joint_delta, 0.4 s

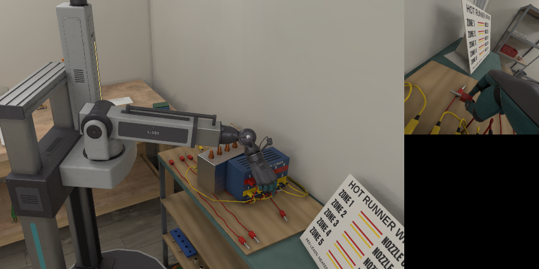R joints -4 84 70 -31 -60 81, 702 -20 953, 20 14 -97, 48 -88 -3, 0, tips 15 40 120, 16 64 122, 7 32 71, -8 29 64, -17 31 57. Torso joints 704. Base. Camera 555 -1292 1884, -8 87 -48, 99 10 1

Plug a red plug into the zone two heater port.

R516499487555562390500t507537476i508459479m500500500r500500499l500500501 B500500500
